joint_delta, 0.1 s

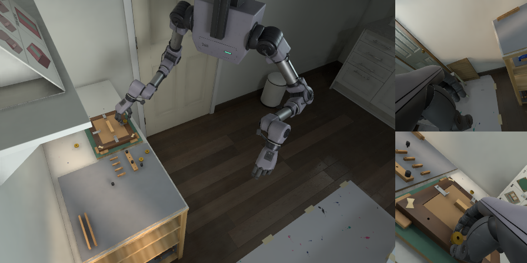R joints -22 19 102 -7 -47 40, 357 -417 65, 2 -2 -100, 91 -42 2, 26, tips 15 26 124, 22 67 125, 5 66 125, -12 42 57, -28 40 51. L joints -20 42 122 25 -59 24, 401 401 202, 0 -1 -100, -100 1 0, 34, tips 15 -23 124, 23 -71 125, 5 -71 125, -11 -40 66, -27 -38 60. Torso joints 709. Base. Camera 1126 388 1142, -63 -26 -73, -46 88 8

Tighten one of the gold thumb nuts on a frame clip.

R475602517784585177504t500498499i501504499m500502500r500498505l501498506 L501498500498499499501t500500500i500500500m500500499r500500500l500500499 B500500500
